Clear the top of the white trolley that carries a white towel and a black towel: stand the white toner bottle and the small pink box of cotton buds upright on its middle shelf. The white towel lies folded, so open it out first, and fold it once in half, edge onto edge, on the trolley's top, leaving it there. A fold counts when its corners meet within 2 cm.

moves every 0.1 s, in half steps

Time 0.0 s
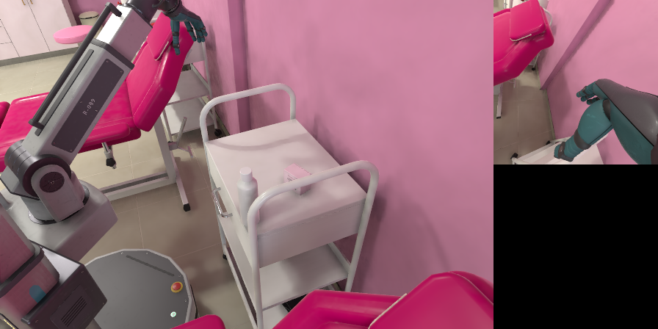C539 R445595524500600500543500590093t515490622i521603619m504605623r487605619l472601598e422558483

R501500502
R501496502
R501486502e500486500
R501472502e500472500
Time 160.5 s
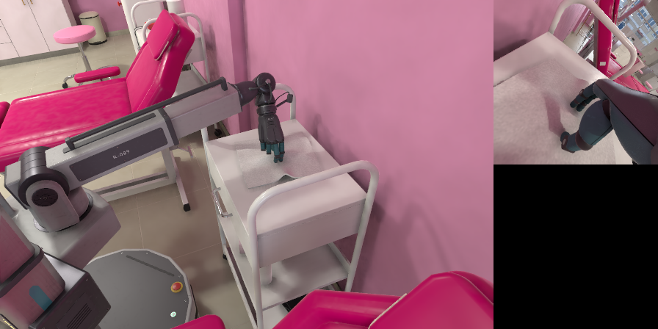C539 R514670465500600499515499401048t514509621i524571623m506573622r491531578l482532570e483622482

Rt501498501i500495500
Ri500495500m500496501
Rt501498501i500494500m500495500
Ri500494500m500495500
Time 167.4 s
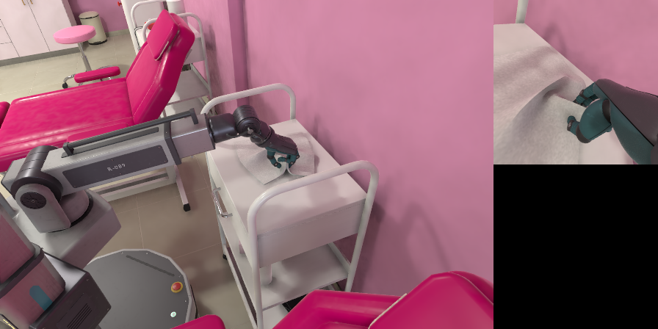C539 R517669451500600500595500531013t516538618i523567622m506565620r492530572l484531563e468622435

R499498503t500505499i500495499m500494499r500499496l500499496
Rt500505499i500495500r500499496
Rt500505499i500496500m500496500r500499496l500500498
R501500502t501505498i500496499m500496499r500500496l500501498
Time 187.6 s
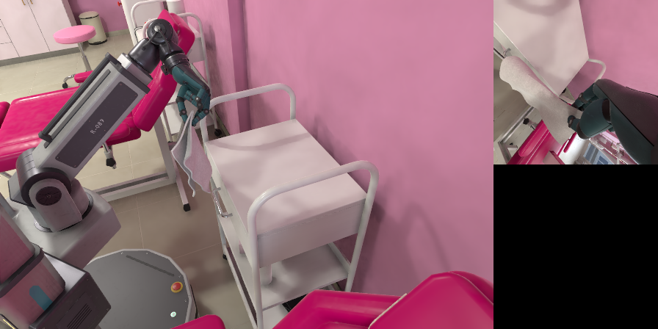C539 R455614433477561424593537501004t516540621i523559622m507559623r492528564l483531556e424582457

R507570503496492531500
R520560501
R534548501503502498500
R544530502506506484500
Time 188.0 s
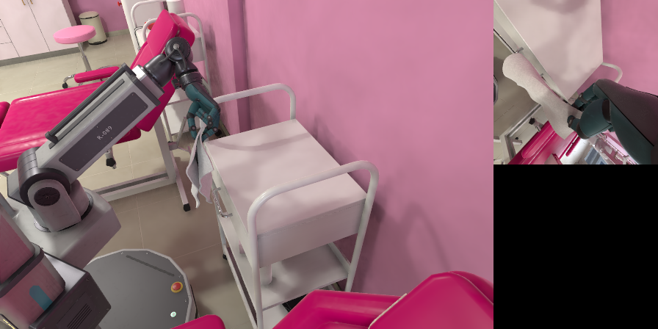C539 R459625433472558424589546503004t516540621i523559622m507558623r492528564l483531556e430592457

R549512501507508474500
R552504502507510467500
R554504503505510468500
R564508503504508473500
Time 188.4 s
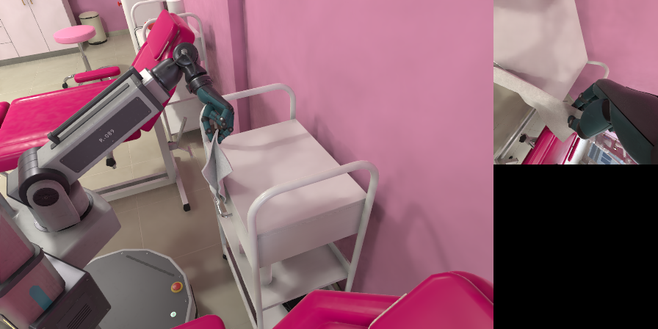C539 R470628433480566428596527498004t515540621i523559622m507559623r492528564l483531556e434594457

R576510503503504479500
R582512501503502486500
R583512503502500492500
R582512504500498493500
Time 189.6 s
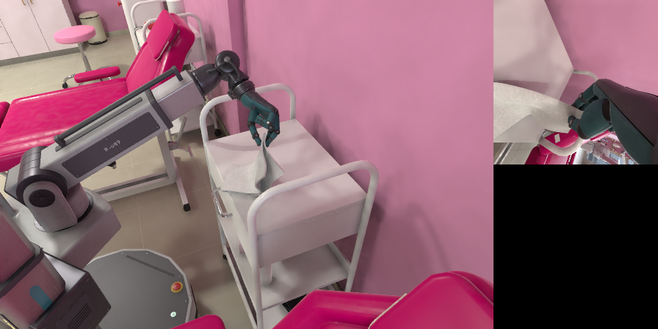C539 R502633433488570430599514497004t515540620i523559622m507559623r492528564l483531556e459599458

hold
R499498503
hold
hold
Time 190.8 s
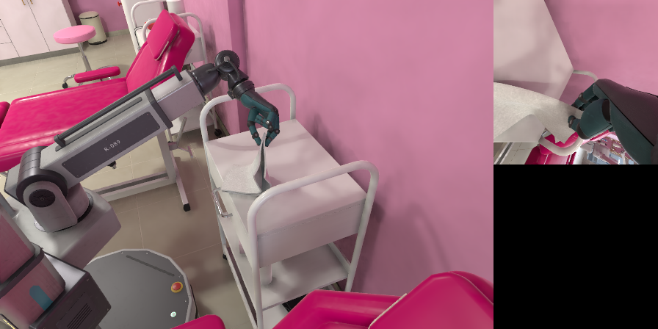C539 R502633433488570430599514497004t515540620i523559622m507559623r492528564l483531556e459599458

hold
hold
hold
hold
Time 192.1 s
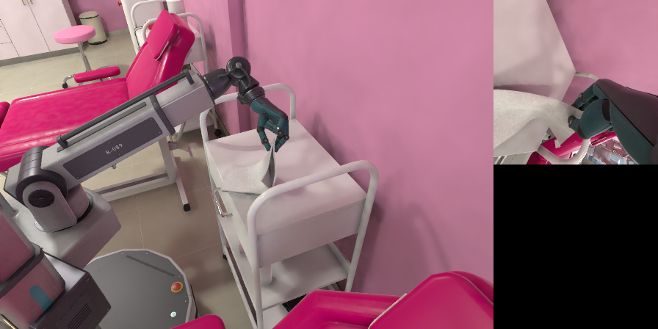C539 R510640433486569429599516496004t515540620i523559622m507559623r492528564l483531556e466603459

R557546503501502504500
R559546502
R556544501501500502500
R556546501501500504500
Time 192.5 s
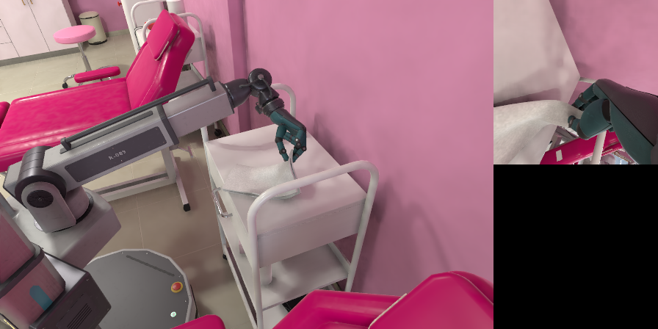C539 R521648433483569430598519495004t515540620i523559622m507559623r492528564l483531556e479610459

R555544504502498506500
R554544505504498507500
R552542509508496509500
R551540512512492514500
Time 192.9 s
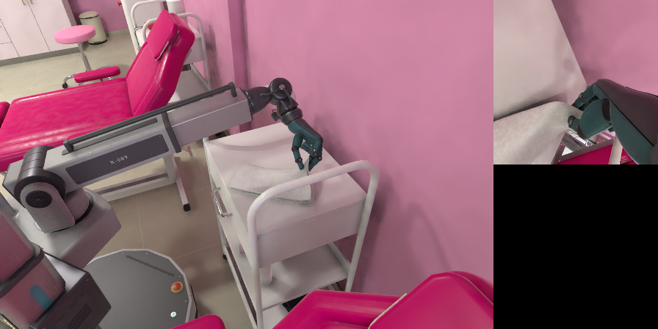C539 R532658434480570431597525497004t515540620i523559622m507559623r492528564l483531556e492616460

R549536513515490516500
R546532515518490517500
R544522519519490514500
R541514519520492513500
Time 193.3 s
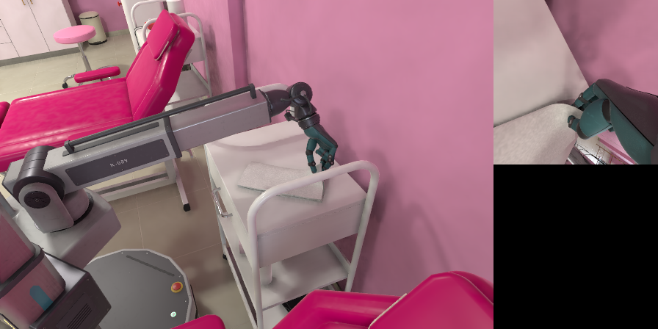C539 R542665437475575439593537508004t515540620i523559622m507559623r492528564l483531556e506618457

R536510519521494510500
R530506516517494508500
R515504509
hold
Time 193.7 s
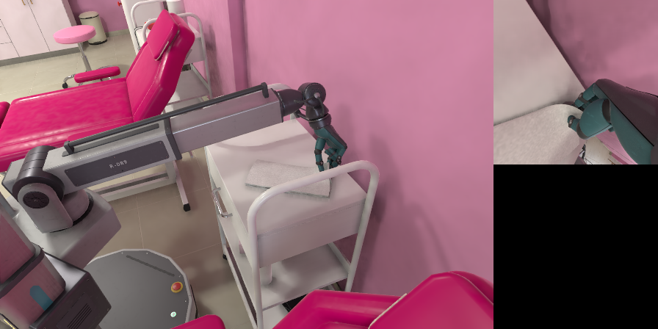C539 R548667441473580446590541516004t516540620i523560622m507559623r492528564l483531556e514616455

R499500503
hold
hold
R500498500501500502500
hold
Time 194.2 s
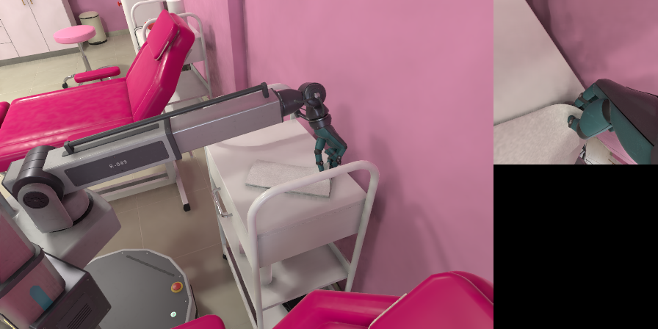C539 R548667440472580447590541516004t516540620i523560622m507559623r492528564l483531556e514616455

R499500503500500500500
hold
hold
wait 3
R501500502t501509496i500496499m499494497r499501500l500500502
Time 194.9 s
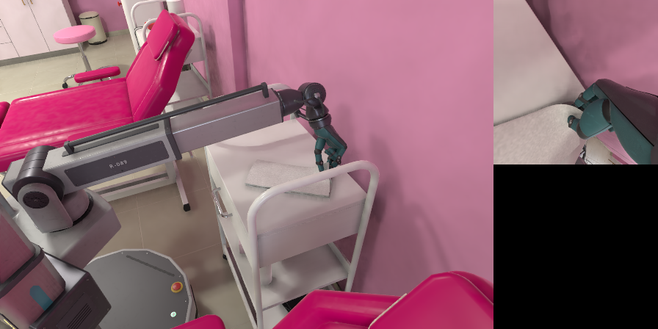C539 R548667441473580447590541516004t516540620i523560622m507559623r492528564l483531556e514616455

R504500502t500493501i501509501m499508500r499501505l501499505
R505498504t499475502i501521501m499520500r499501506l500500510
R504498507t499469502i500524500m499524500r500502511l499501512
R503496512m500519500r500502508
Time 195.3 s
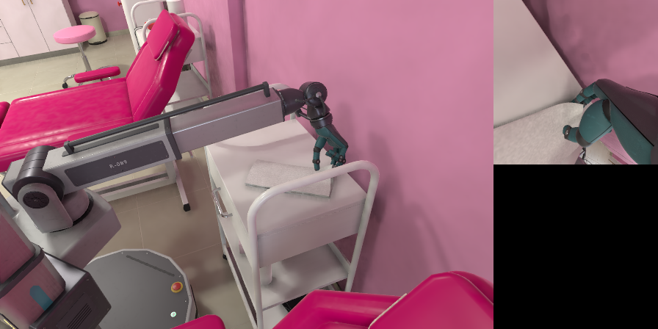C539 R549667442473580447590541516048t515516623i523578623m506579623r492530574l482531566e515616455

R503498515t500489499i500511499r500502506
R500498519i501507500
R498498523i501506500l501501502
R495496529
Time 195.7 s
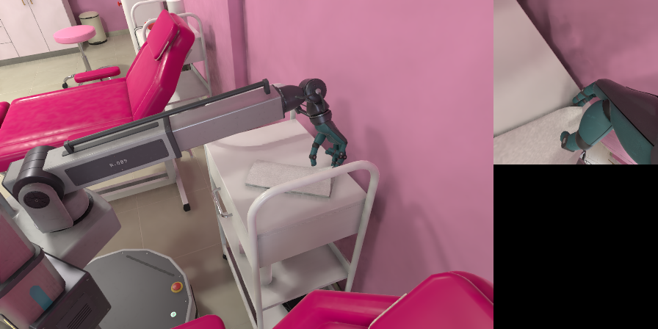C539 R549666445473580447590541516060t515510622i523586623m506585623r492532578l482532570e515615458

R493492536i501504500
R489480538i501501500
R485464536502500499500i500498500
R475444528507502493500i500497500
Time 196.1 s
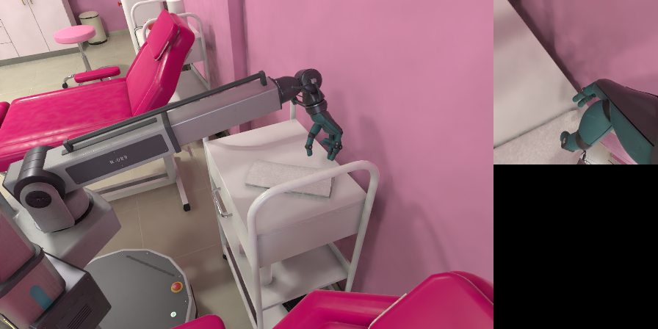C539 R547661453473581448590540516061t515510622i524587623m506585623r492532579l482532570e513612465

R463426517511504488500i500497500
R450418500516504485500
R440416485521504481500
R434422469520504482500
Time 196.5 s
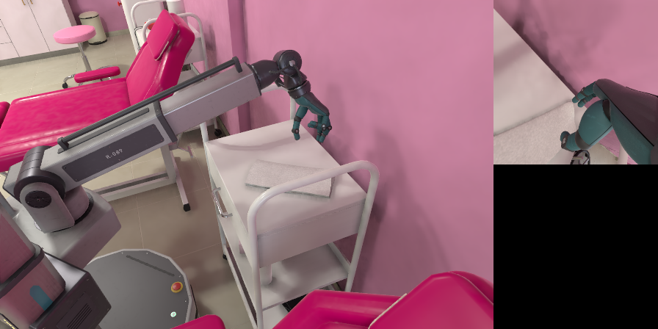C539 R536643452483590460595526518060t515510622i524585623m506585623r492532579l482532570e498597460

R429430461518504488500
R427436457519504490500
R426438453518504491500
R430440455516504492500
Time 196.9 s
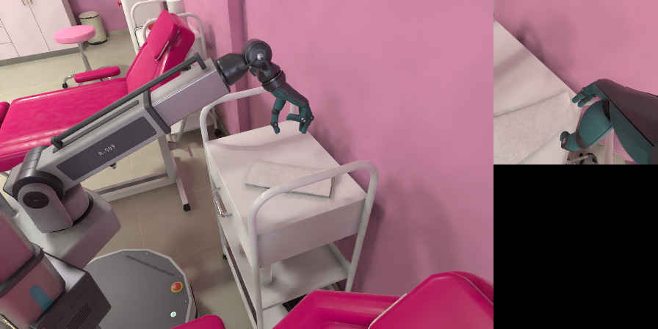C539 R521630443491596473597515518060t515510622i524585623m506585623r492532579l482532570e478587445

R438448460514502493500
R451458470513502494500
R467472479508502497500
R482486490
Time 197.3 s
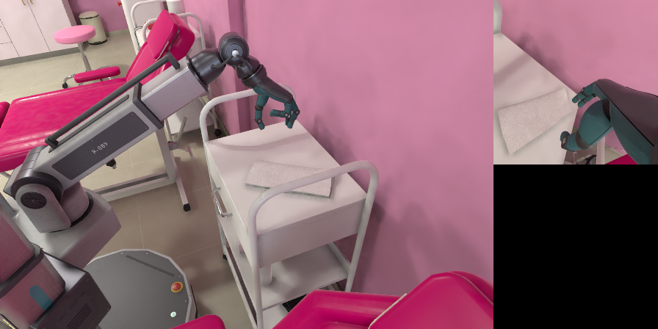C539 R511622437495598481598509518060t515510622i524585623m506585623r492532579l482532570e466581435

hold
R501500502500500500500
hold
hold
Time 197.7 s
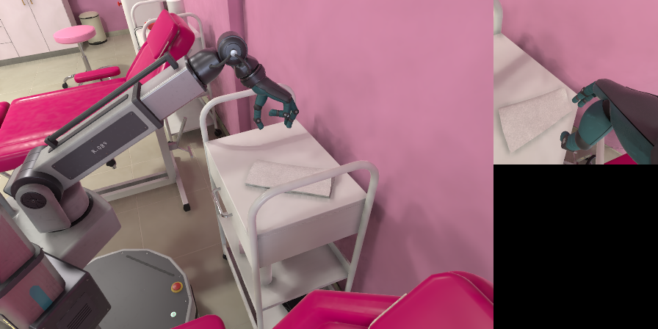C539 R511622437495598481598509518060t515510622i524585623m506585623r492532579l482532570e465580435

hold
hold
hold
hold
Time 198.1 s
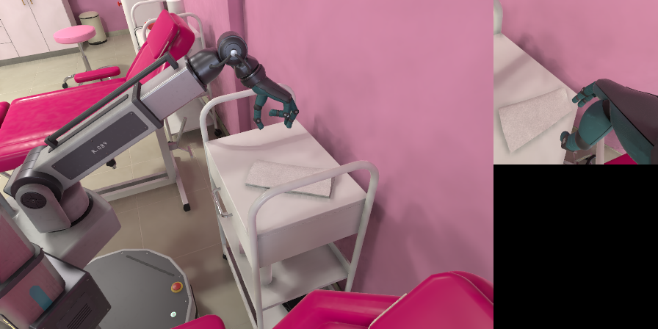C539 R511622437495598481598509518060t515510622i524585623m506585623r492532579l482532570e465580435

hold
hold
hold
hold
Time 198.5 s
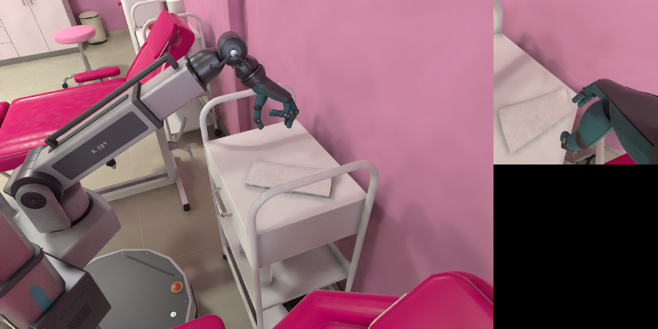C539 R511622437495598481598509518060t515510622i524585623m506585623r492532579l482532570e465580435

done
